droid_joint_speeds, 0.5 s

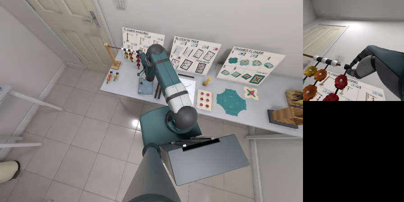R joints -8 77 93 -108 10, 710 108 252, 96 24 -15, 18 -12 98, 4, tips 15 33 124, 16 60 125, 7 44 63. Torso joints 750. Base. Camera -5 161 915, 35 -8 -93, -22 -97 0

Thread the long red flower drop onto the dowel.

[-0.03, 0.01, -0.05, 0.04, -0.03, 1.00, 0.000, 0.000, 0.000, 0.000, 0.000, 0.000, 0.000, 0.000, 0.000, 0.000, 0.000, 0.000, 0.000]
